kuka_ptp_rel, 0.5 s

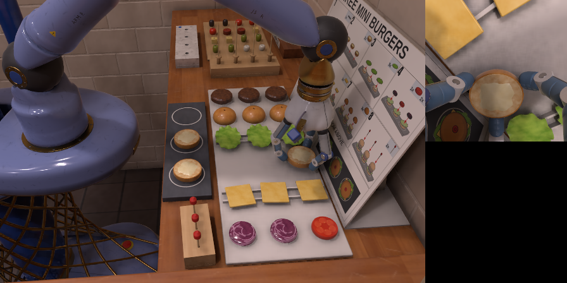R joints 12 43 10 77 -8 60 -127, 614 -51 932, 0 0 -100, -60 80 0, 54, tips 0 -35 147, 31 18 147, -30 17 146. Torso joints 530. Base. Camera 494 -612 1435, -9 76 -65, 99 10 -2

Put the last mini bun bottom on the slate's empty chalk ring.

PTP_REL {A1 0.21, A2 -2.00, A3 0.40, A4 -1.42, A5 0.24, A6 3.42, A7 -0.19}
GRIP(38.8)
